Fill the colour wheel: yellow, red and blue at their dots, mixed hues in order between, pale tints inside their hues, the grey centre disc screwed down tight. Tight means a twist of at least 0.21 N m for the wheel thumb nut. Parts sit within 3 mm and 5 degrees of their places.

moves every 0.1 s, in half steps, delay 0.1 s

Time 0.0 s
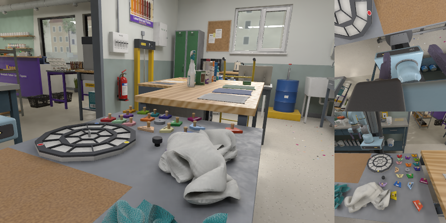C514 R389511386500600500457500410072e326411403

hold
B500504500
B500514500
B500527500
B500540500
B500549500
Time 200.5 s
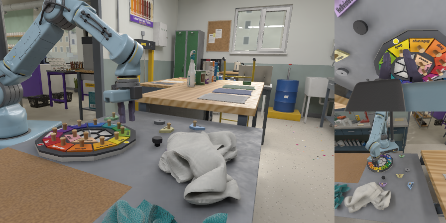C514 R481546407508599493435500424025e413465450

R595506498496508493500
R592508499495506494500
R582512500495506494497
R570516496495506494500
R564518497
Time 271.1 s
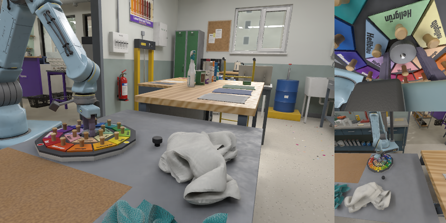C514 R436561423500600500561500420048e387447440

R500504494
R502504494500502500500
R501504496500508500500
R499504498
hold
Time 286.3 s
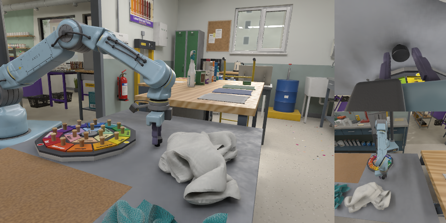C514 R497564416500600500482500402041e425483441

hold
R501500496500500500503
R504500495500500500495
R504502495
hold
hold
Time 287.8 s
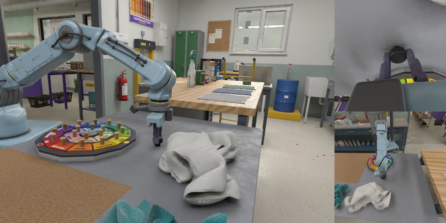C514 R497564416500600500481500402030e425483440

hold
R501482498500498500492
R499464498500494500500
R496456499500482500500
R493458502500468500500
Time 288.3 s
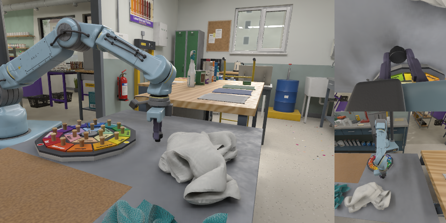C514 R497558415500600500487500401030e424481440

R487460502500462500500
R478462504500462500500
R472472502500464500500
R468480501500464500500
R464484502500464500500
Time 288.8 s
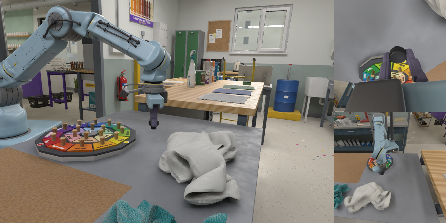C514 R492550416500600500519500402030e418474439

R462488501500464500500
R464492502499464502500
R464494502499462502500
R462494501500462500500
R462494501500464500500
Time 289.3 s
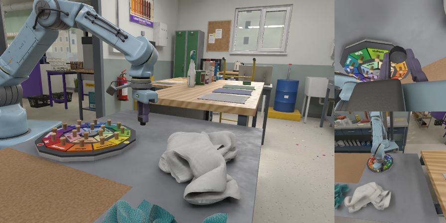C514 R481547416500600500553500415030e410465437

R464496502500464500500
R463496503502464501500
R462496501500464500500
R466498500500464500500
R467498498500464500500
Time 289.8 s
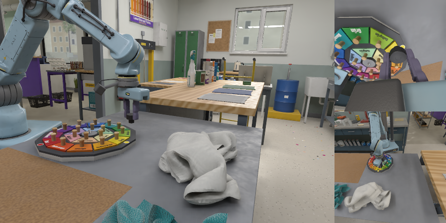C514 R471546417500600500579500438030e402458435

R467500498500462500500
R465500498500464500500
R465502498500464500500
R466504500502464501500
R465502500500464500500
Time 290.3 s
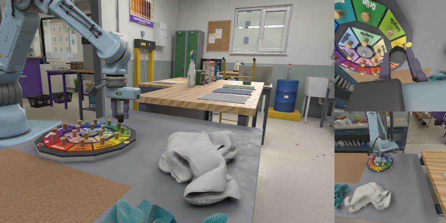C514 R462546416500600500595500469030e394454433

R465502498500464500500
R467500498500462500500
R467500498500462500500
R465500500500464500500
R465502500500464500500
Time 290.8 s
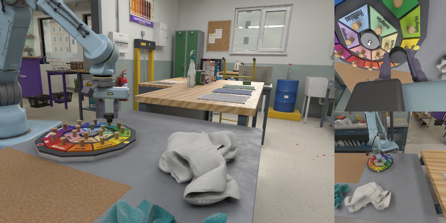C514 R451546416500600500600500508030e386449431

R468506503500464500500
R466506500500464500500
R463506497501464502500
R463506497501464502500
R465508500500464500500
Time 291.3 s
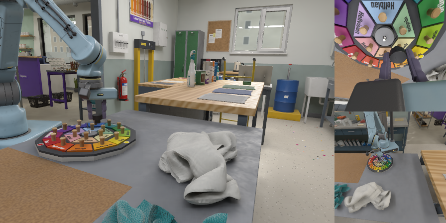C514 R442548416499600500591501542030e379447429

R471512499500468500500
R479518500500476500500
R489520501500484500500
R498516501
R500510500
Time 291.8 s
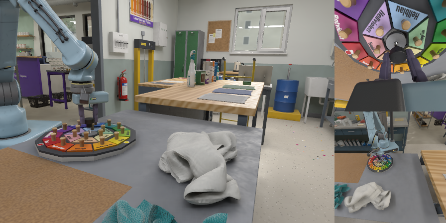C514 R437552416500600500581500559030e378446428

hold
hold
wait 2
R500502500
R500504500
R500506500
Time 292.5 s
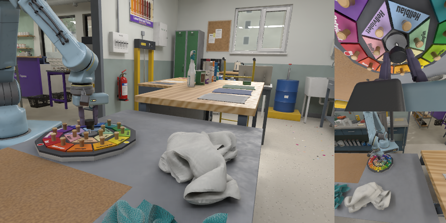C514 R437553416500600500581500559030e378447427

R500504500
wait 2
R500500500
R500502500
R500504500501500498500
hold
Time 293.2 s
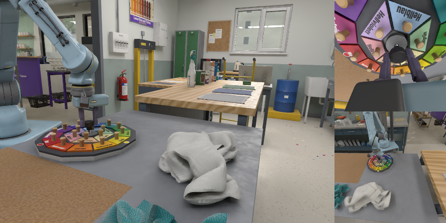C514 R437554416500600500581500559030e379447427

R498502501
hold
R500502500
R500502500
R500502500
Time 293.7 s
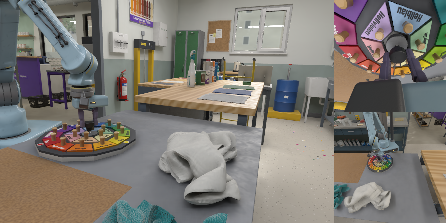C514 R437555416500600500581500559030e379447427

R500504500
hold
R501504498
hold
hold
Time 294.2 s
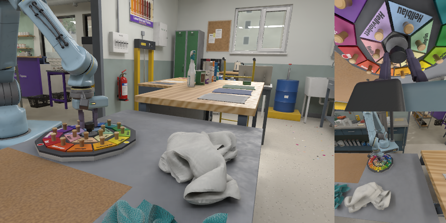C514 R437556416500600500581500559030e379448426

R500500500500500500504
hold
hold
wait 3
R500500500500502500500
R500500500500510500500
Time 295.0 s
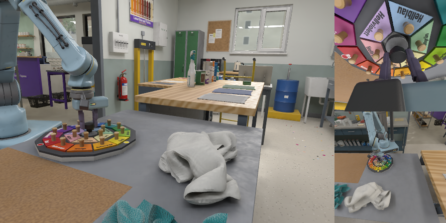C514 R437556416500600500581500559029e379448426

R498502501500520500500
R497504503500530500500
R497504503500536500500
R497504503500540500500
R499504504502540501500
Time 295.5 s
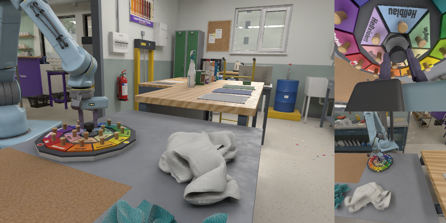C514 R436556416500600500593500538029e380447428

R499502504502540501500
R499502504499540502500
R499502504499540502500
R499504504500538500500
R499502504500538500500
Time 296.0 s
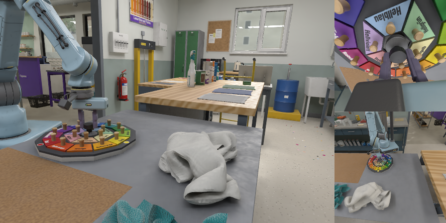C514 R436556418500600501600500498029e381446432

R501502504499540502500
R501502504499540502500
R501504504500540500500
R501502504500538500500
R501502504500538500500
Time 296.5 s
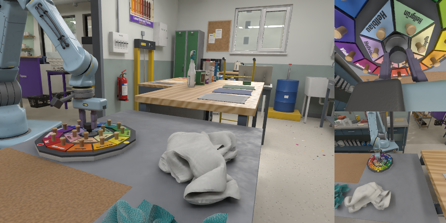C514 R436556419500600500592500461029e382446436

R501502504500540500500
R501502502501540502500
R503502503501538502500
R503504503500540500500
R503502503500540500500
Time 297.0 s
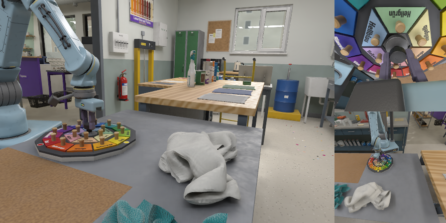C514 R437556421500600500572500430029e384446439

R503502503500538500500
R503502503500538500500
R503502503502540501500
R504502501502540501500
R504502501499538502500
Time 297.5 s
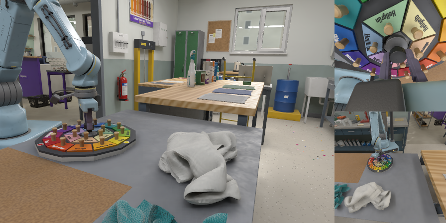C514 R438556421501600501542500409029e385446442

R504504501499538502500
R504502501502540501500
R504502501502540501500
R504502501500538500500
R504504501500538500500
